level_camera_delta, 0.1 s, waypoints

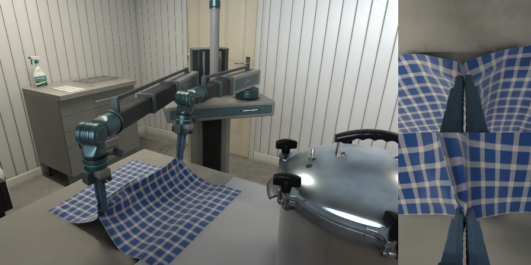R -296 508 719, 0 100 1, 77 1 -64, 3. L -85 502 1066, -12 98 -18, 85 0 -53, 2. Camera 597, 0 35 94, 100 1 0

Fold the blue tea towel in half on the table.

R501452499500500500503 L500452500501500499499
